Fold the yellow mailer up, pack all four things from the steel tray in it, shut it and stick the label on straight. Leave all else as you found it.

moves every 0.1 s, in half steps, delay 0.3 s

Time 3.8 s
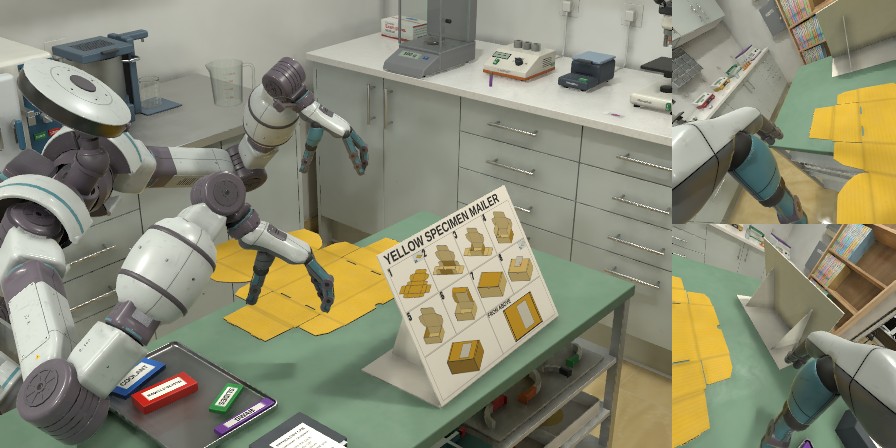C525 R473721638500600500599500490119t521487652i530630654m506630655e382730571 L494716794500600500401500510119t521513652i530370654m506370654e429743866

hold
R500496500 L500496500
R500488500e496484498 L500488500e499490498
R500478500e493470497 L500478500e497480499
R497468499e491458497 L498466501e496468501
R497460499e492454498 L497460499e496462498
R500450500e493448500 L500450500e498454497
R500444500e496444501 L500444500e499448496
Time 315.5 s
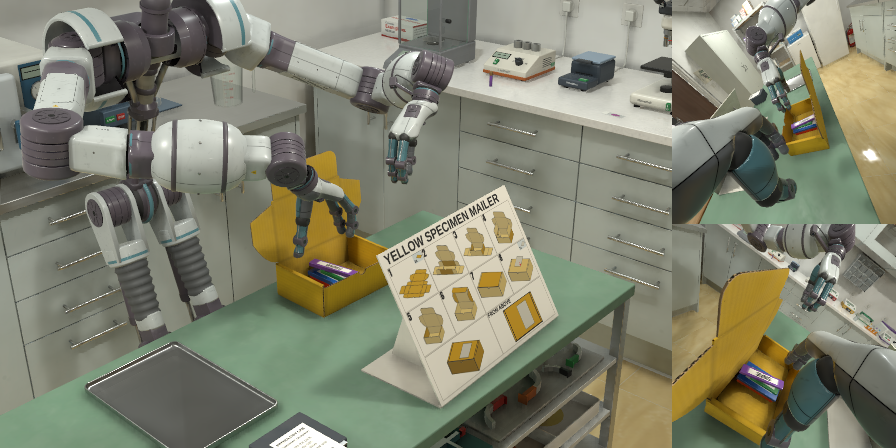C525 R488718698500600500570500571109t521491653i529620655m505621654e362650667 L536707762496600492538508592044t521474653i530410655m506410654e523695888

R465458473500526500500t500510500i500490500m500489500 L485482496502480499500
R462458472500528500500t500510500i500490500m500489500 L484482494502478499500
R461456471500530500500t500511500i500490500m500489500 L484482494500476500500
R462456472500530500500t500511500i500489500m500490500 L482480495500476500500
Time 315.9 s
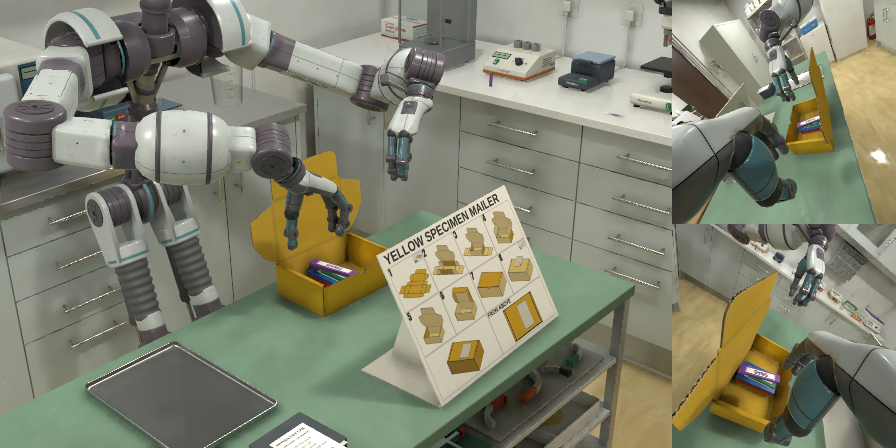C525 R483712695500600500580500560086t521502653i529608654m505609654e353645665 L534704761498600493527508596044t521474653i530410655m506410654e523694890

R466462477500530500500t500511500i500489500m500490500e446468502 L483482497500476500500
R470468484500530500500t500511500i500489500m500489500 L483484497502476499500i500501500
R473472489500530500500t500510500i500490500m500489500 L483486497500478500500m500501500
R474478493500532500500t500510500i501496500m500495500 L481488496500478500500i499500500m500499500
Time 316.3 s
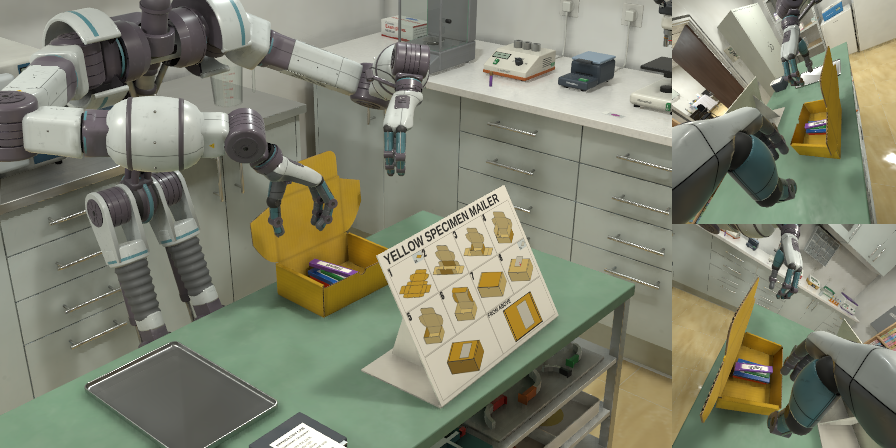C525 R475704689500600500591500542058t521516653i529594654m506595654e341639665 L531700760499600493510507599044t521474653i530410655m506410654e523693892

R472478497499532498500t500505500m501500500 L479486494499478498500t501496500i500502500m500501500
R469478501499532498500i500497500m500498500 L475484495499476498500t501500500i500501500
R467480505501534497500t500499500i499500500m500499500 L474486498500476500500i501500500m500499500
R467482508501534497500t500502500i500498500m500498500e460484508 L474488498500476500500t500497500i500503500m500501500
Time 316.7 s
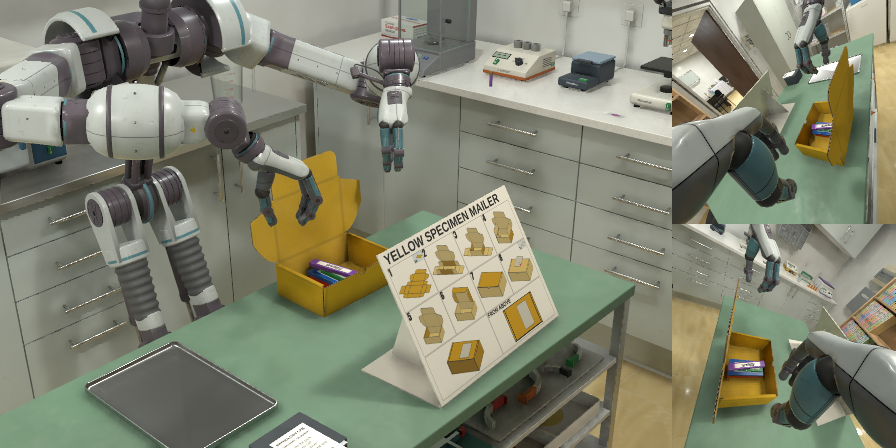C525 R470699687500600500598500520039t521528653i530586654m506586654e332635666 L527698759500600493494507600043t521473653i530411654m506410654e523693892

R467486508499534498500t500503500 L476488497500478500500t500501500i500501500m500500501
R469486511499532498500t501510498i500494499m500497499 L474490498500478500500t500498500i500503500m500504500
R470488513500532500500t500502500i500499500m500499500 L474492498500478500500t500498500m500501500
R473490513500532500500t500502500i500499500m500499500 L474494498502478499500t500493499i500504499m500502499
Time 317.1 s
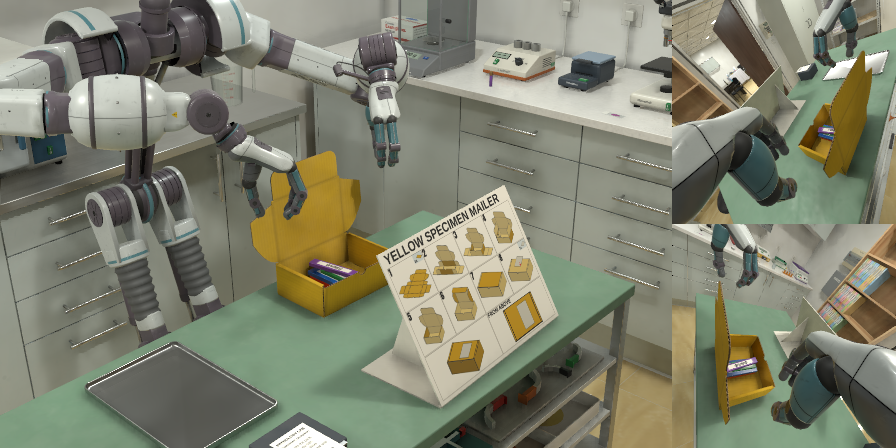C525 R463695689502600500600498497035t521529653i530584654m506584654e324632668 L522695759501600493478507597040t522472653i530413654m506410654e523693890

R476492514499532498500t499498501i500503501m500501501 L474494498502478499500t500500501i500501500m500502500
R479498516499532498500 L476498497500478500500t500499500i500501500m500503500
R483500521499530498500m500501500e498496501 L475500495500478500500t500497500i500502500m500502500
R485502524499530498500e506494498 L473502496500478500500t500501500i500499500
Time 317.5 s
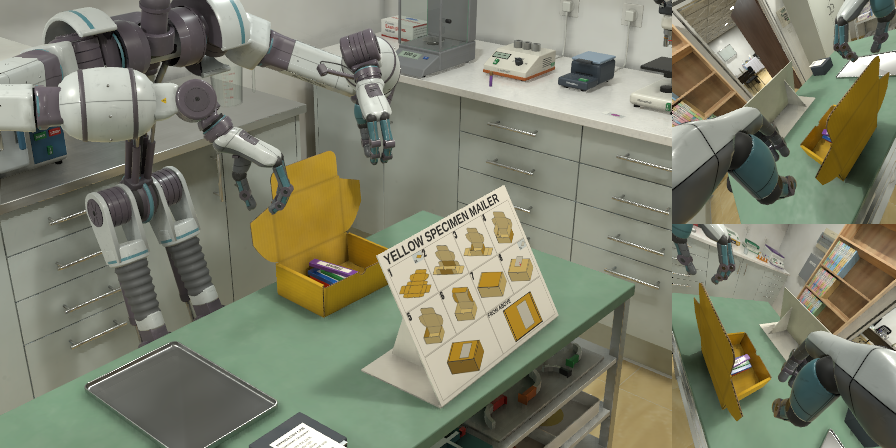C525 R457693692504600499596496471031t521532653i530583655m506584655e319632669 L516693758503600493461507592034t521469653i530416654m506413654e524694887

R487504531498530497500e512494497 L472502497499478498500t500499500i500501500m500501500
R488510532498530497500 L473510499499478498500t500493499i500504499m500503499
R493504533496528498500 L473504496499478498500t500501500i500499500m500499500
R494506531496526498500 L473506496500478500500t500502501i500498501m500500501
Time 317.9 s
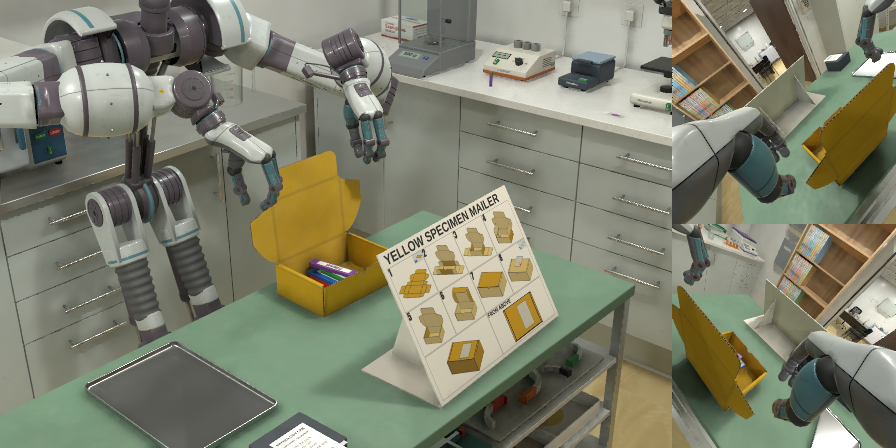C525 R454694696505600498589495454032t521532653i530584655m506584654e320631669 L512694758503600493449507585033t522469653i530416654m506415654e524697882

R494512531497526499500 L478512496502480499500
R496512527499524498500 L481512496501482497500
R499512520499520498500 L486512497499484498500
R500516514499516498500 L489514498500488500500e498506487
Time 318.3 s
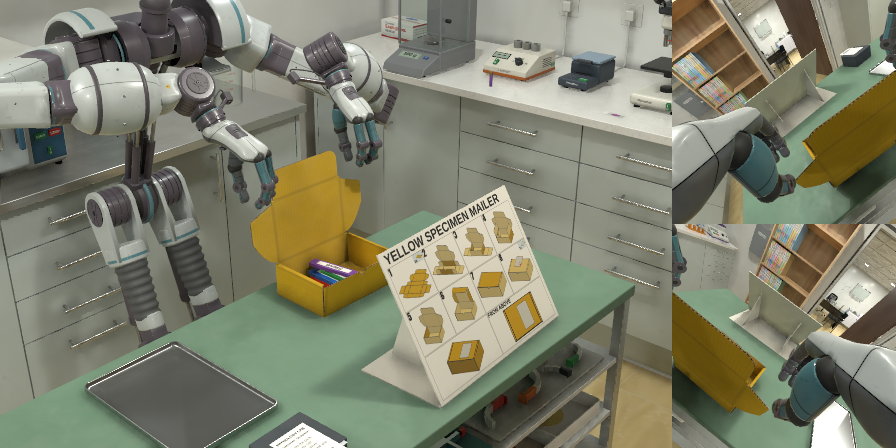C525 R453695702506600495578492438032t521532653i530584655m506584654e326632667 L507695757505600493436509577032t521468653i530415655m506416655e523700875

R503522508 L494522499
R504532502 L498530497
R504540499e513512498 L501540494500500500500
R504546499 L501546494
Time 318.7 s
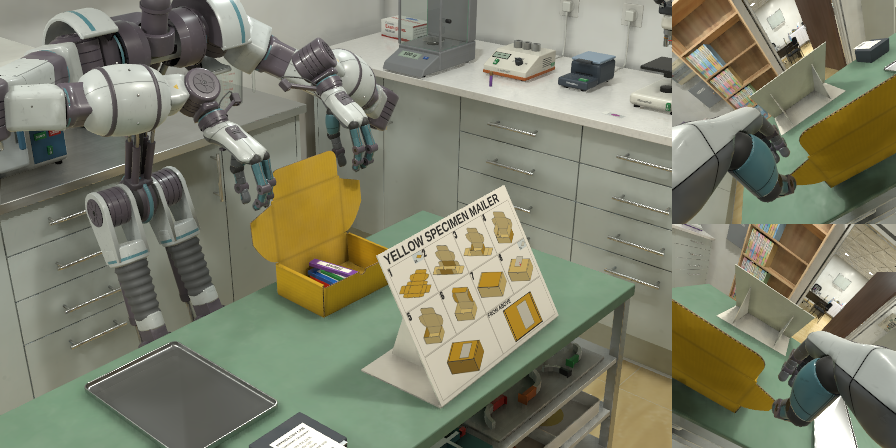C525 R453698705507600494570490429032t521532653i530584655m506584654e332633666 L505698757506600493430509571032t521468654i530416655m506416655e522702872

R504546499 L502546496
R503544498 L503542498
R503534498 L502532499
R502522499 L502522499
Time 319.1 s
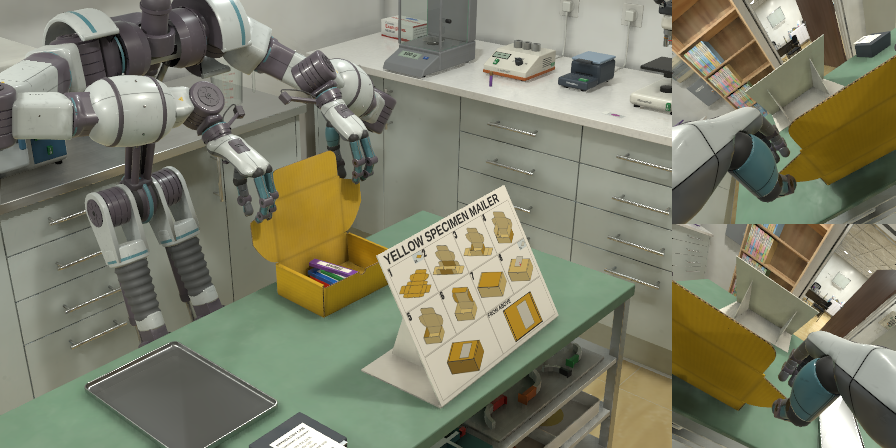C525 R454707705507600494570491429032t521532653i530584655m506584654e334637666 L505707756506600493430509571032t521468654i530416655m506416655e520706875

R502508499
L500502500
hold
hold
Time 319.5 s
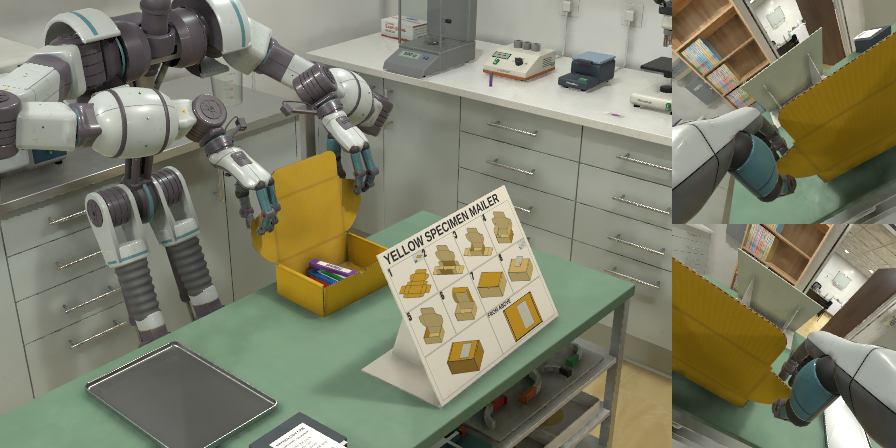C525 R454712705507600493570490429032t521532653i530584655m506584654e335640666 L505712755506600493430509571032t521468654i530416655m506416655e519707877

Rt500502500i500498500m500499500 Lt500497500i500502500m500502500
Rt500505500i500494500m500496500 Lt500494500i500506500m500506500
Rt500506500i500494500m500495500 Lt500494500i500506500
Rt500505500i500494500m500495500 Lt500494500i500507500m500506500
Rt500504500i500494500m500495500 Lt500495500i500507500m500506500
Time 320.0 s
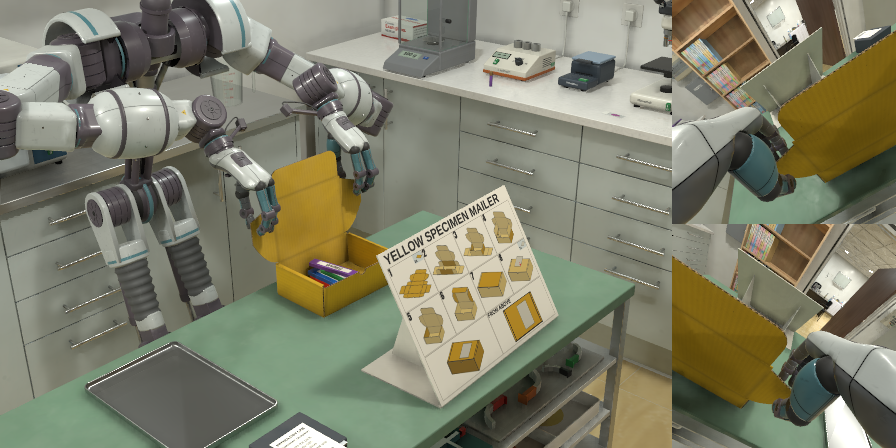C525 R454712705507600494570490429028t521534653i530582655m506583654e335640666 L505712756506600493430509571027t522466654i530418655m506418655e519707877

Rt500504500i500493500m500495500 Lt500495500i500507500m500506500
Rt500504500i500493500m500495500 Lt500495499i500507499m500506499
Rt500505500i500493499m500495500 Lt500495499i500507499m500506499
Rt500505500i500493499m500495500 Lt500495500i500506500m500506500
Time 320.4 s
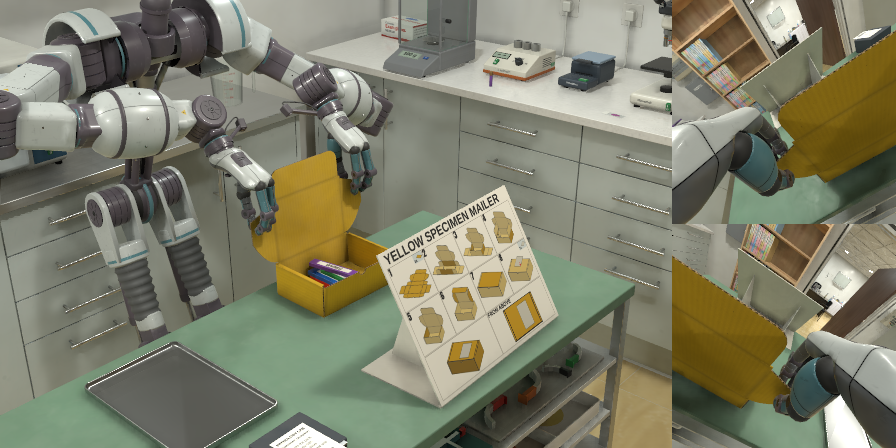C525 R454712705507600494570490429013t521540653i530572655m506575654e335640666 L505712756506600493430509571010t522458654i530428655m506427655e519707877

Rt500505500m500495500 Li499500500m500505500
Rt500500499m500495500 Lt500496500i500499500m500504500
Rt500499500i500501500m500495500 Lt500496498i500505498m500501499
Rt500506498i500497499m500499499 Lt501489496i500510497m500503498
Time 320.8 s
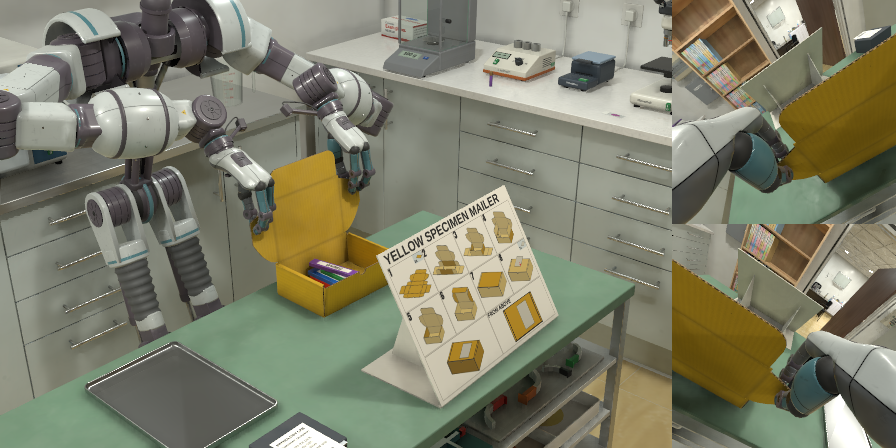C525 R454712705507600494570490430003t521545654i530566655m506570655e335640666 L505712755506600493430509571001t522454654i530432655m506433655e519707877

Rt501514496i500492497m500499498 Lt501484493i499513495m501505496
Rt502519494i499489496m500497498 Li499511496
Ri499489496m500496498 Lt501484494i499512496m500506497
Li500511496m500505498
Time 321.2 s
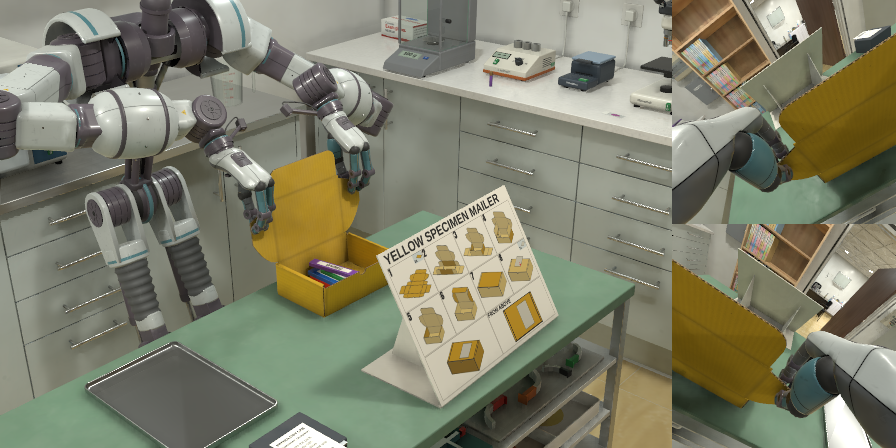C525 R454712704507600494570490429000t521547653i530565654m506567654e335640666 L505712755506600493430509571000t522452652i530434654m506434654e519707877

Ri500488495m501495497 L500500500
hold
hold
hold
hold
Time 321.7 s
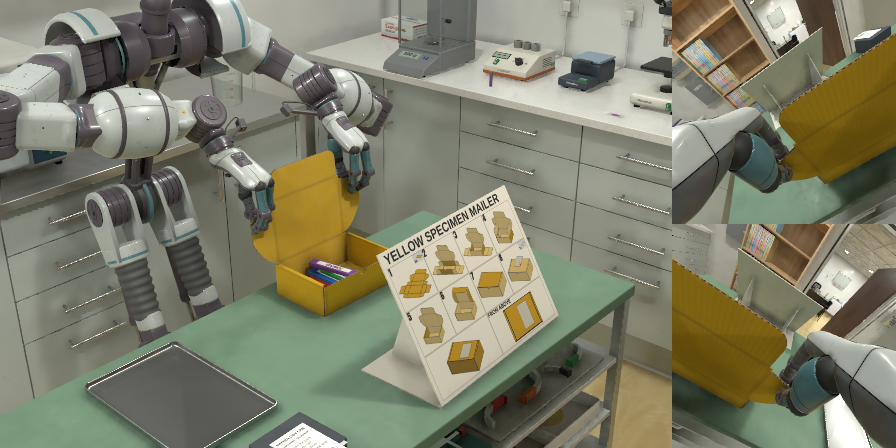C525 R454712705507600494570490429000t521547653i530565654m506567654e335640666 L505712755506600493430509571000t522453652i530435654m506434654e519707877

R502500499498494501500 L502500499502506499500
R503500498498488501500 L502500496502512499500
R505500497499482503500m500496498e483490504 L504500495502518499500
R507498496499476503500e478488503 L506500494502522499500
R508498494498472501500e473490503 L506498491502528499500
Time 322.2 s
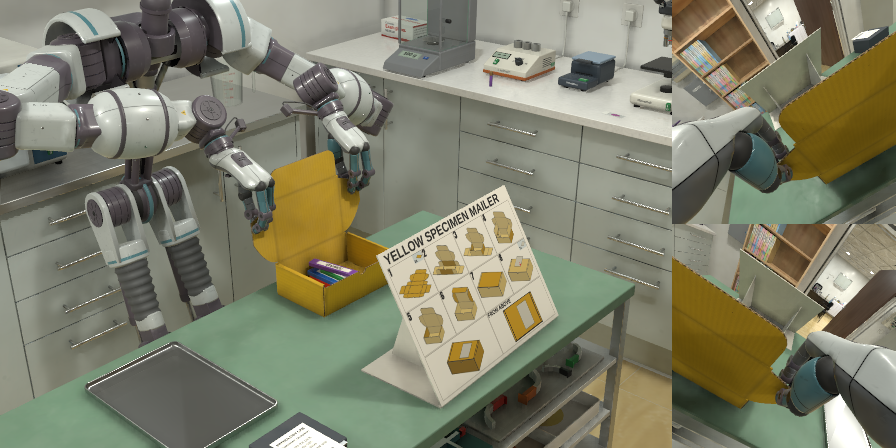C525 R455712704507600493573490432000t521547653i530565654m506567653e334640666 L505712755507600494433509573000t522453652i530435654m506434654e519707878

R507504493498468501500e472498502 L506504491502532499500
R512496492498464501500e472492504 L507498488501536497500
R514500493498460504500m500498499e476492504 L507500488502540499500
R514498496497460502500e481488503 L507498486502540499500
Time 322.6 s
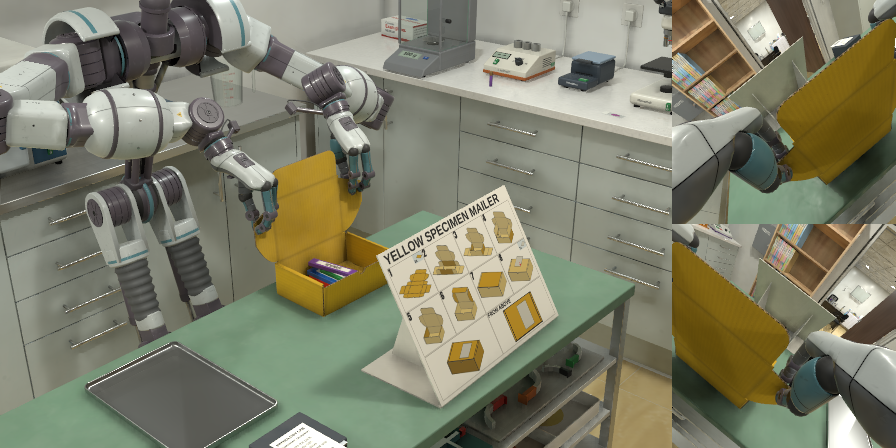C525 R456711703507600493584491447000t522547653i530565654m506566653e329638666 L506711754507600494447509585000t522453652i530435655m506435654e520703882

R514502496498460501500 L506502487502540499500
R512500497499460503500 L504500488503540498500t502483495
R515498497499460503500 L503498486502540496500
R515498497499460503500 L502498484502540499500
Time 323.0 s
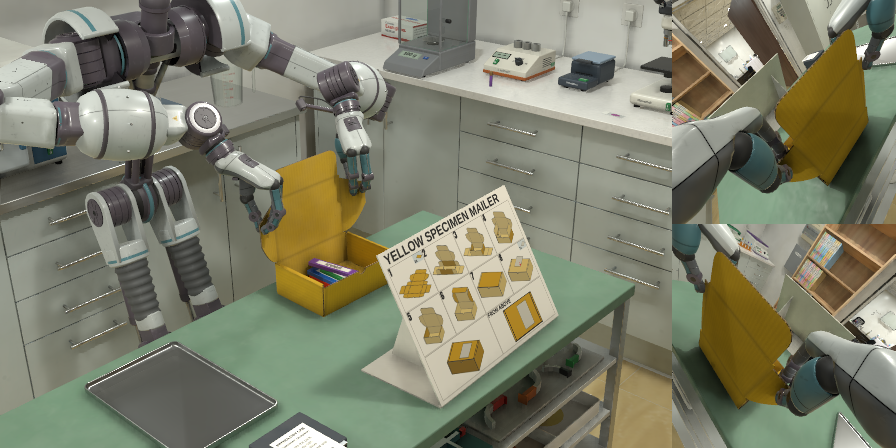C525 R459712702506600493596492472000t522547653i530565654m506566653e326636667 L508712751507600494472508596000t522453652i530434655m506435653e522699885

R513500498498462501500 L500498486502538499500
R507500500498476501500e506484501 L501498490500524500500
R503498501500490500500 L499500496500510500500
hold
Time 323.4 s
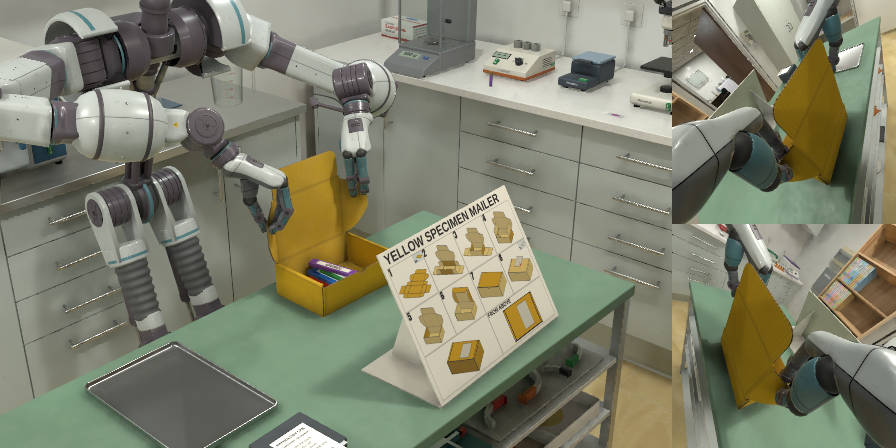C525 R461711702506600493600494499000t522547653i530565654m506566653e326633667 L508711748507600494500506600000t522453653i530434655m506435653e524696884

hold
R500500500
R504500499498492501500i499487494m500499500 L499500496500508500500t502483494i499512495m500503499
R508500502498476501500 L499500491502522499500
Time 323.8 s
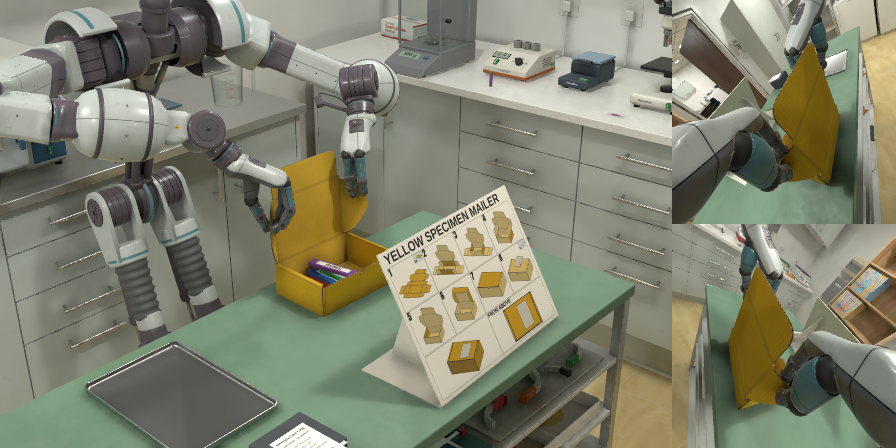C525 R462711702507600493600494503000t522547653i530565655m506566653e326632667 L508711748507600493504506600000t522453653i530434655m506435653e524696884

R514500503498464504500 L498500487503534498500
R516498502498460504500 L497500485503540498500
R517498503498460504500 L497500485503540498500
R515500504499460503500e527492497 L496500486503540498500
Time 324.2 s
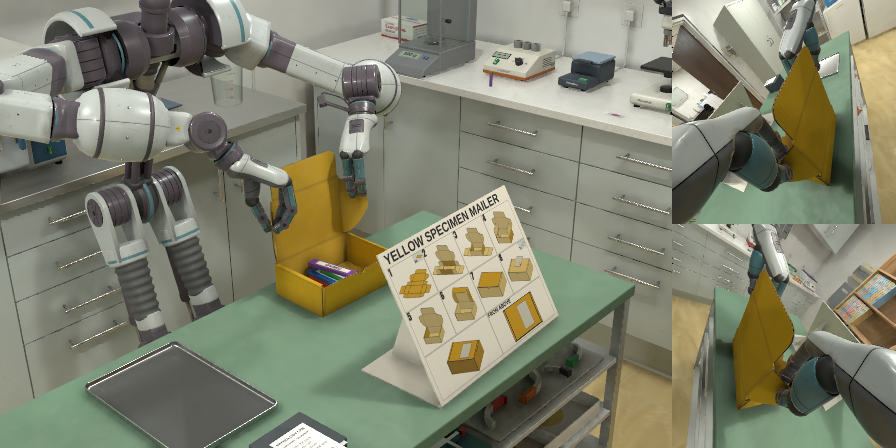C525 R463711702506600493598495517000t522547653i530565654m506566653e328630667 L508711747507600493517505598000t522453653i530434655m506435654e525695882

R513500506499460503500e529496497 L493498486503540498500
R513498506498460501500 L491500487503540498500
R513498508497462502500 L491498487503538498500
R511502509498464504500 L491502487502536499500
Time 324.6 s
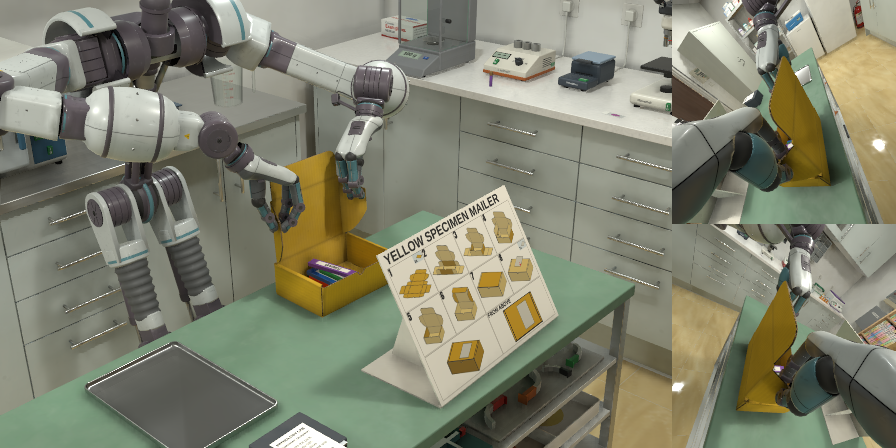C525 R466711703506600493590497543000t522547653i530565654m506566653e334629667 L507711744507600493544503590000t522453653i530434655m506435654e526694875

R510500508499466503500 L493500490502534499500
R509500506499470503500 L494500492503530498500
R506500506498476501500 L494500494503524498500
R504498507498482501500e521500498 L495500496502518499500
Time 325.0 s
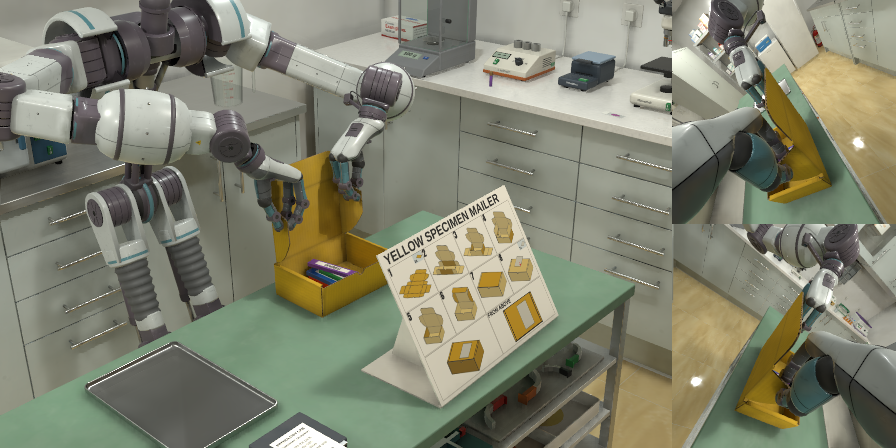C525 R468711704507600493576499565000t521547653i530565654m506566654e339632666 L505711741507600493565501576000t522453653i530434655m506435654e527694868

R503500505498486501500e516498499 L496500498502512499500e506494487
R502500503499490503500 L497500499502508499500
R503500498502496503500 L501500497503506501500
R506502494506498506500 L504502492506502506500
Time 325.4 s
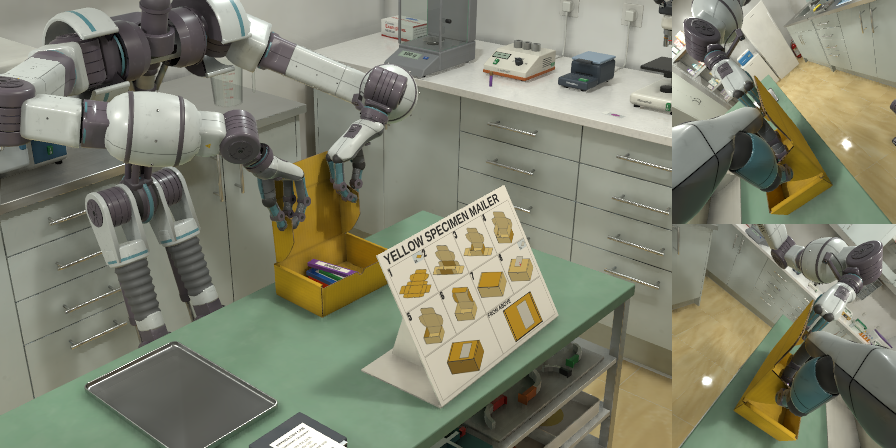C525 R469711705507600493566501575000t521547653i530565654m506566654e343633666 L504711740507600493575499566000t522453653i530434655m506435654e527693863

R511504488508500509500 L511504488509500511500
R516506484514500514500 L516508484514500514500
R521510481518500519500 L520512479519500518500
R525514476522500522500e557518503 L525514476522500522500
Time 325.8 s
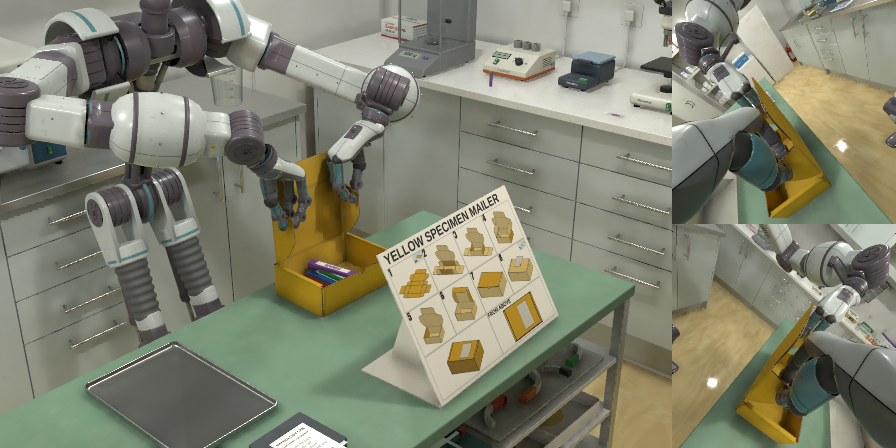C525 R470711704504600496564500576000t522547653i530565654m506566654e346634665 L505711739504600497577499564000t522453653i530434655m506435654e528693860

R526518473524500525500e565520504 L526518473523500523500m500502499
R527518472524500525500e569524507 L527520475526500524500
R521518481519500521500e557524506 L520518479522500519500
R511510491509500511500e531512503
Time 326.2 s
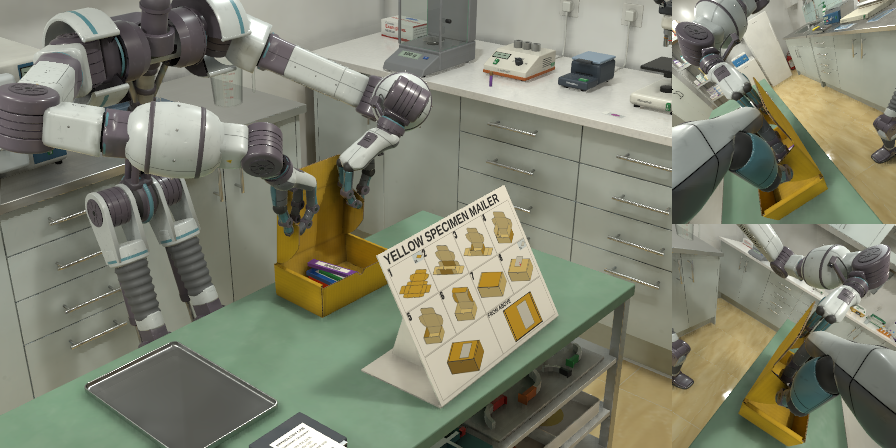C525 R474713701489599511565499576000t521547653i530565654m506566654e357638666 L509713736489599510576502564000t522453653i530434655m506435654e527692850

hold
L498500504
hold
hold
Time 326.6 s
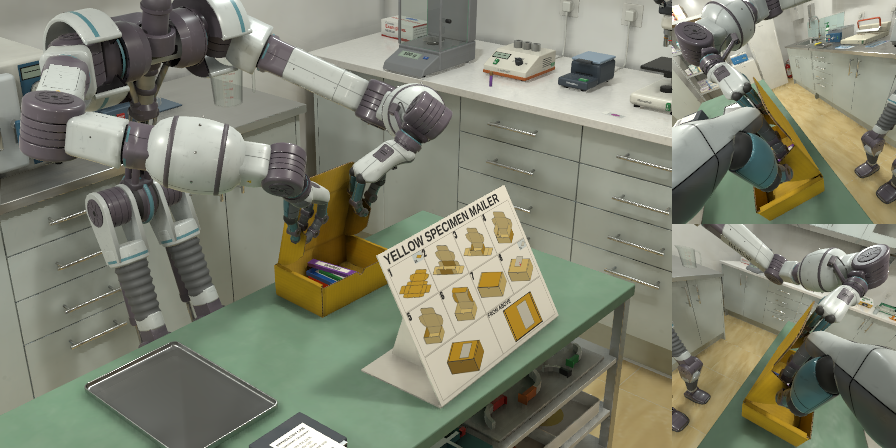C525 R477715698480596520565497576000t521547653i530565654m506566654e364641667 L511715733480596520576502565000t522453653i530434655m506435654e526692842

hold
R509512489509500511500 L511514491509502511500
R519520482521500520500 L517522482519502521500
R525530476526500524500 L522530476524500525500
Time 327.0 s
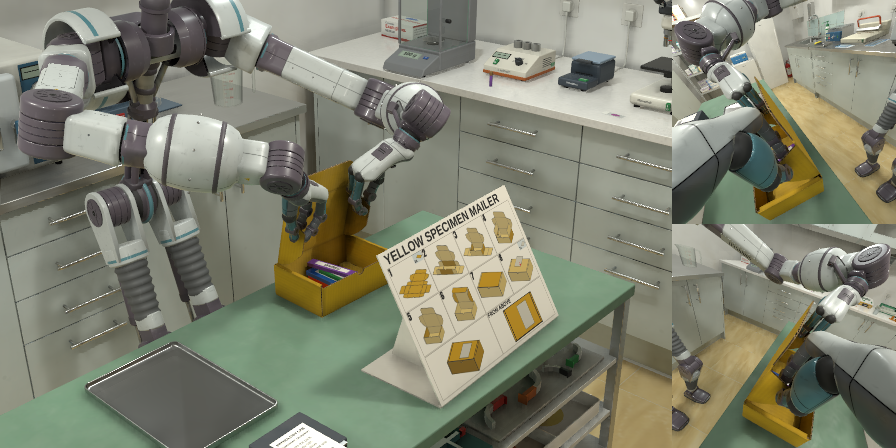C525 R476715699481596519565498576000t521547653i530565654m506566654e364641667 L511715733481596520576502565000t522453653i530434655m506435654e526692843

R525532476524500525500 L524534474526500524500
R518530481523498523500 L520532479524500522500
R514524486522498522500 L513526484522500519500
R507514493513500513500 L507518493512500511500
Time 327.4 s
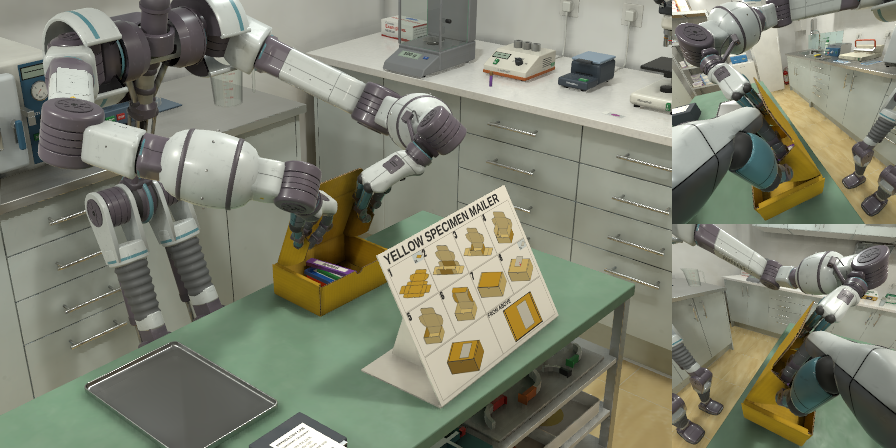C525 R480720695467588533565496575000t521547653i530565654m506567654e376648669 L514719730466588533576505565000t522452653i530434655m506435654e524692831

R503506498504500507500 L501508497505502504500
L499502503
hold
hold
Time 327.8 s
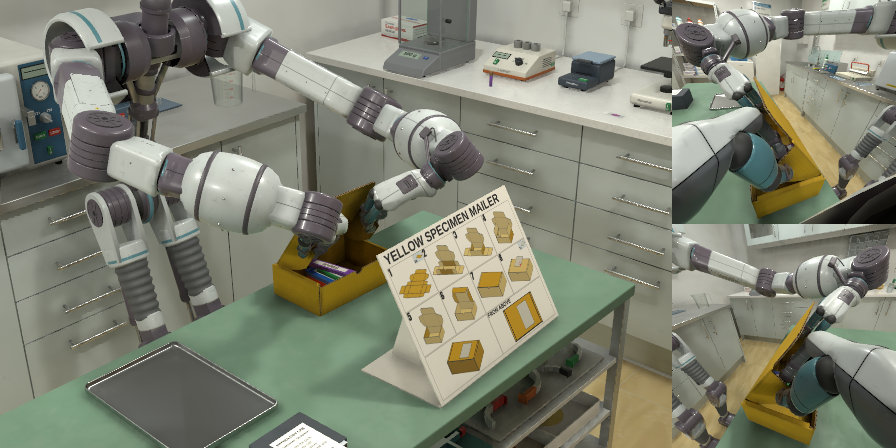C525 R481723693459581542566494575000t521547653i530565654m506567654e384654672 L516723728458581541575506565000t522452653i530434655m506435654e521692823

Rt503517494i499487495m500499500
L500504500
R505508497506500506500e516522509 L503510498506500506500
R509518492513500513500e538548521 L509522492514500514500
